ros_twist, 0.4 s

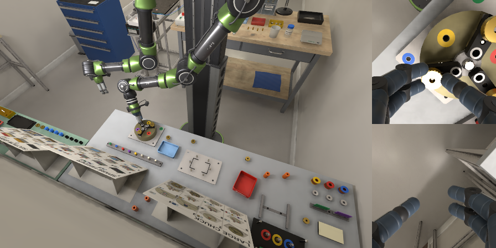R 276 -579 962, -1 0 -100, 64 77 0, 34, tips 0 -26 146, 12 25 147, -12 25 146. L 359 -206 941, 0 -1 -100, 63 78 -1, 16, tips 0 17 145, 12 -15 146, -12 -17 147. Base. Camera 762 405 1808, -48 -32 -81, -50 86 -4

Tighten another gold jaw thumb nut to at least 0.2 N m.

right_twist: {linear: {x: 0.000, y: 0.000, z: 0.000}, angular: {x: 0.00, y: 0.00, z: 0.00}}
right_gripper: {position: 0.034}
right_thumb: {thumb_x: 0.000, thumb_y: 0.000, thumb_z: 0.000}
right_index: {index_x: 0.000, index_y: 0.000, index_z: 0.000}
right_middle: {middle_x: 0.000, middle_y: 0.000, middle_z: 0.000}
left_twist: {linear: {x: 0.003, y: 0.001, z: 0.000}, angular: {x: -0.01, y: 0.00, z: -0.74}}
left_gripper: {position: 0.001}
left_thumb: {thumb_x: 0.000, thumb_y: 0.000, thumb_z: 0.000}
left_index: {index_x: 0.000, index_y: 0.000, index_z: 0.000}
left_middle: {middle_x: 0.000, middle_y: 0.000, middle_z: 0.000}
cmd_vel: {linear: {x: 0.000, y: 0.000}, angular: {z: 0.000}}
